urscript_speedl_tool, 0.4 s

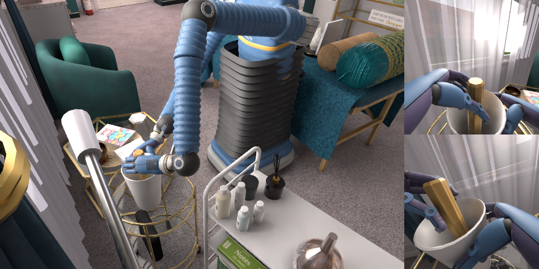R -238 787 718, 11 50 -86, -99 -1 -13, 116, tips 15 -46 126, 23 117 139, 6 116 139, -10 113 137. L -233 701 701, -40 66 64, 92 23 33, 64, tips 15 -2 143, 23 -80 142, 6 -80 142, -10 -81 138. Camera 1433, -1 63 77, 100 1 0

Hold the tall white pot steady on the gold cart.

speedl(in_tool([0.000, 0.000, -0.009, 0.00, 0.00, 0.00]), a=5) # right
rq_move(0) # right
set_thumb([0.003, -0.005, -0.010]) # right
set_index([0.000, 0.014, -0.010]) # right
set_middle([0.000, 0.017, -0.012]) # right
set_ring([0.000, 0.015, -0.008]) # right
speedl(in_tool([0.000, 0.001, -0.009, 0.00, 0.00, 0.00]), a=5) # left
rq_move(107) # left
set_thumb([0.000, 0.007, -0.002]) # left
set_index([0.000, -0.008, -0.001]) # left
set_middle([0.000, -0.007, 0.001]) # left
set_ring([0.000, -0.008, 0.000]) # left
